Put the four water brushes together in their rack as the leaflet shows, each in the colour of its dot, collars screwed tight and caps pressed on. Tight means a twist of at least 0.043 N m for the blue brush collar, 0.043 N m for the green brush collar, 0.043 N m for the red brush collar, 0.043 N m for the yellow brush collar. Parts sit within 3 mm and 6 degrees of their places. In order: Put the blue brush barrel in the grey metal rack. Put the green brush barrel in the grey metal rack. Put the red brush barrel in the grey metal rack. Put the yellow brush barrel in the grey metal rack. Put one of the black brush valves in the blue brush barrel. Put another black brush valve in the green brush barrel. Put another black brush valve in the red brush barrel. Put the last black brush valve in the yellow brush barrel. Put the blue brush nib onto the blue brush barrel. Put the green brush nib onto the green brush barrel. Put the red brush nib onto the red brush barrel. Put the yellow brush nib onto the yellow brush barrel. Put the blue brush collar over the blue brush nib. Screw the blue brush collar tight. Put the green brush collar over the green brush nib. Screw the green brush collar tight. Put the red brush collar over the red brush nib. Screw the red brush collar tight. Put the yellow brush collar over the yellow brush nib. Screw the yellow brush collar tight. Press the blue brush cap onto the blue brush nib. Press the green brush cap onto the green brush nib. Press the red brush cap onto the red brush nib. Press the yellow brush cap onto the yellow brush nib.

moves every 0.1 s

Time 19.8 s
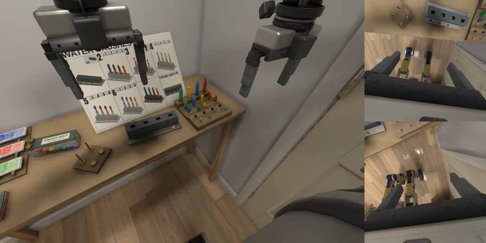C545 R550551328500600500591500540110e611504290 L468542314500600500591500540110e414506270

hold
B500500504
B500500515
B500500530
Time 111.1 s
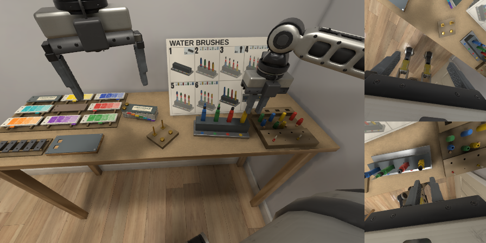C545 R557581340500600500600500500022e612532293 L465541314500600500591500541110e411506270

R541526485500497500500
R539526486500497500500
R535524487500497500500
R528520489e507491478
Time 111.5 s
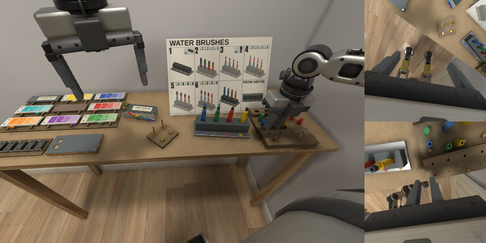C545 R574592333500600500600500505022e619525278 L465541314500600500591500541110e411506269

R519514493500499500500e504496486
R510507496500499500500e502500493
R504503498e501500497
hold
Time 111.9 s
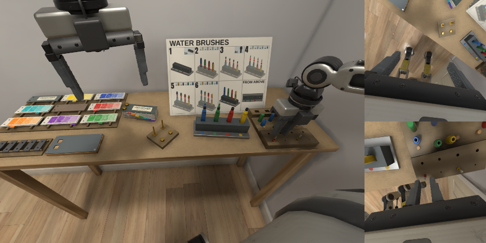C545 R579596331500600500600500506022e620524274 L465541313500600500591500541110e411506269

hold
hold
R499505501
R499511501
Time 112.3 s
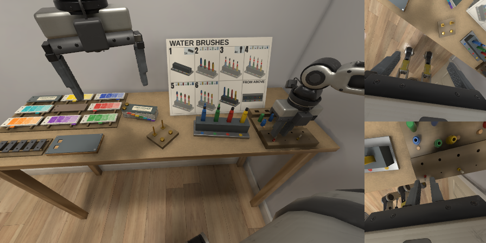C545 R579598331500600500600500506022e620524274 L465541314500600500591500541110e411506270

R500517500
R500519500
R500515500
R500509500
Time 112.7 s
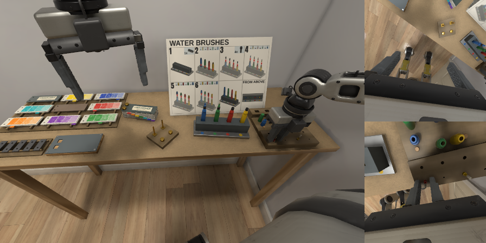C545 R579604332500600500600500506022e619525277 L465541314500600500591500541110e411506269

R500504499
R500502500
hold
R500500500500500500478
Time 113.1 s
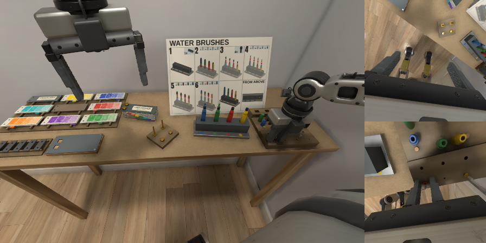C545 R579605331500600500600500506022e619525277 L465541314500600500591500541110e411506269

hold
hold
hold
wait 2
R500495500
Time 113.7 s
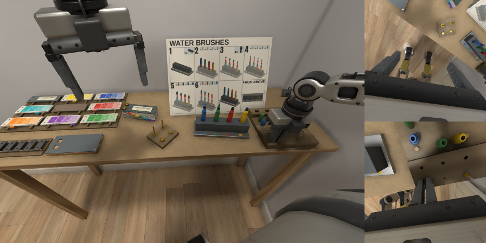C545 R579605331500600500600500506006e619525277 L465541314500600500591500541110e411506269

R499488500
R495482502500501500500
R489477505500502500500
R479472510500502500500
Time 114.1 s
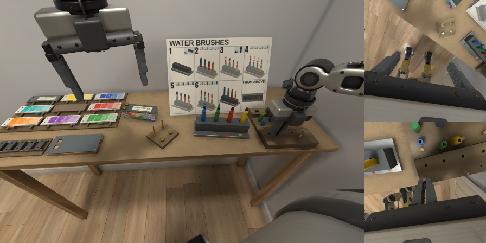C545 R576596333500600500600500504006e619525277 L465541314500600500591500541110e411506270

R471469514500503500500
R465469517500504500500
R463470518500504500500
R461472519500504500500
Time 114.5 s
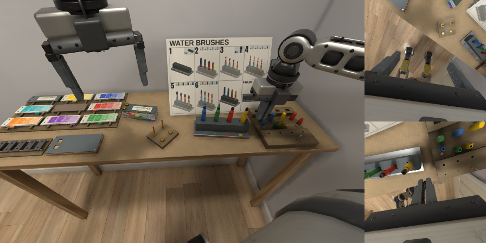C545 R561583340500600500600500499006e615530288 L465541314500600500591500541110e411506269

R460474519500504500500
R461479518500503500500
R465485517500503500500
R474494513
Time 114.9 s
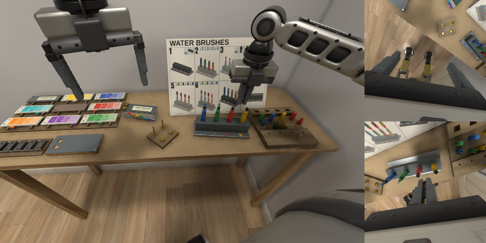C545 R545575348500600500600500494006e603535304 L465541314500600500591500541110e411506269

R484500508500501500500
R493502504
hold
hold
R500500499
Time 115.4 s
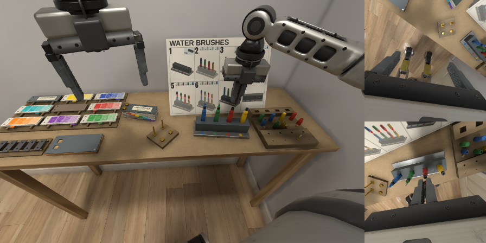C545 R542575349500600500600500493006e600536308 L465541314500600500591500541110e411506269

hold
R500503500
R500505500
R500506500
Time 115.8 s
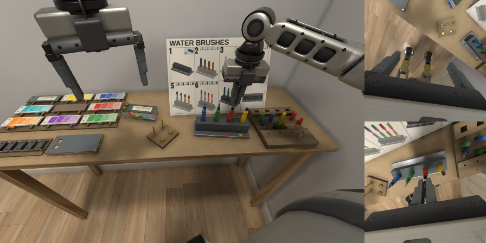C545 R542576349500600500600500494006e600536308 L465541314500600500591500541110e411506270

R500506500
R501506500
R501506500
R500506500
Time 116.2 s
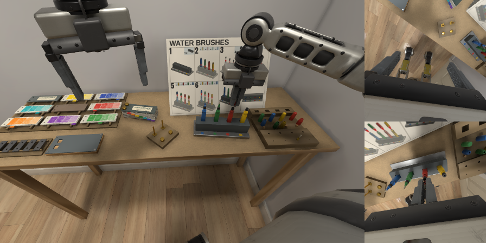C545 R542579349500600500600500494006e600537308 L465541314500600500591500541110e411506269

R500506500
R500505500
R500505500
R500504500
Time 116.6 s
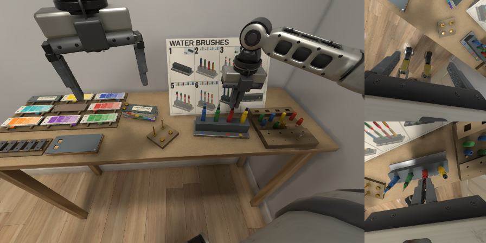C545 R542581349500600500600500494006e600537307 L465541314500600500591500541110e411506269

hold
R500501500
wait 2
R500501500500500500516
hold
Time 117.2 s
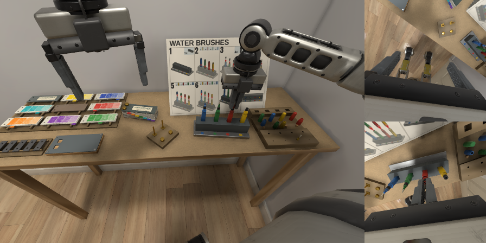C545 R542582349500600500600500494007e600538307 L465541314500600500591500541110e411506270

hold
hold
R500496500
R500491500e500493501
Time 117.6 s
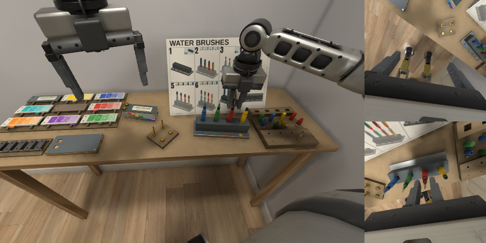C545 R542581349500600500600500494022e600538307 L465541314500600500591500541110e411506269

R501483500e500492501
R503474500500499500500
R510471497
R522472494500498500500
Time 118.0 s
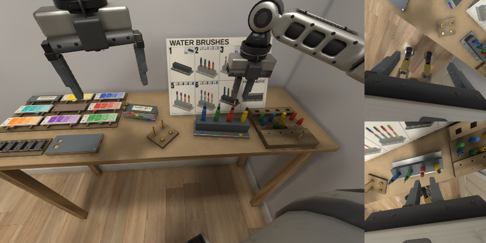C545 R546570348500600500600500495022e601534307 L465541314500600500591500541110e412506269

R535483490500498500500
R544499488500497500500
R548513486
R548521487500498500500
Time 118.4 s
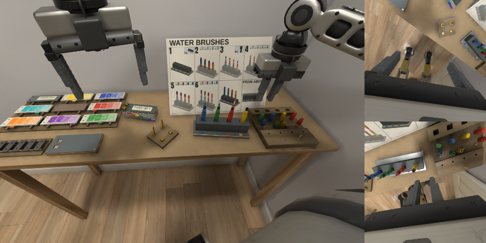C545 R564571343500600500600500498022e612530294 L465541314500600500591500541110e411506269

R546526487500497500500
R545529487500497500500
R544530488500497500500
R544531488500497499500
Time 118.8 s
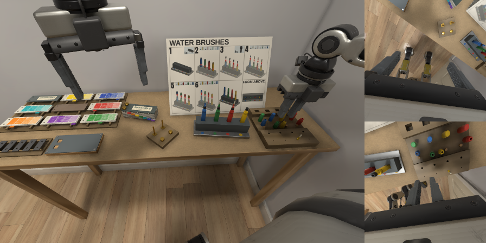C545 R584584338500600500600500503022e619525277 L465541314500600500591500541110e411506270

R542531489500498499500
R539529489500498500500
R533523491500498500500
R523514494
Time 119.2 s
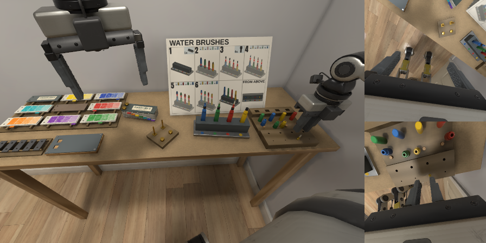C545 R599595333500600500600500506022e621521268 L465541314500600500591500541110e411506269

R513507497
hold
hold
R500500500
hold
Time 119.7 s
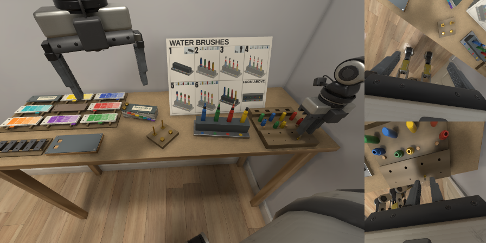C545 R601596333500600500600500506022e621520267 L465541314500600500591500541110e411506269

R500503500
R499508500
R499513500
R500518500e500507505
